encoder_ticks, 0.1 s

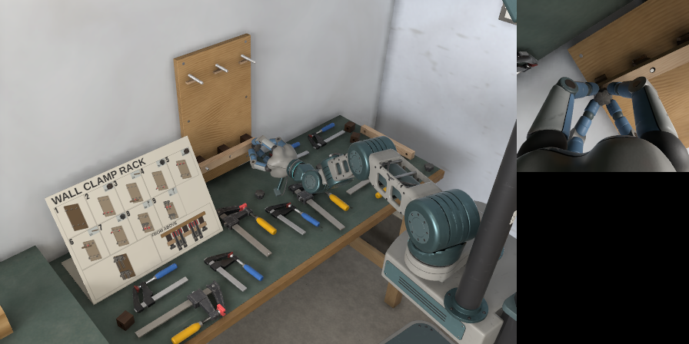R joints -94 107 87 57 -29 -46 -41, 757 134 121, 99 13 -6, 2 31 95, 26, tips 0 -23 157, 24 0 157, 0 22 157, -21 0 157. Torso joints 552. Base. Camera -412 940 1119, 65 -45 -61, -57 -82 0
973,3267,3036,2701,1712,1521,1577,26,0,-23,157,24,0,157,0,22,157,-21,0,157,552,0,0,2048

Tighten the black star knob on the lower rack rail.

979,3261,3038,2697,1713,1523,1579,11,0,-14,153,10,0,151,0,10,151,-8,0,151,552,0,0,2048
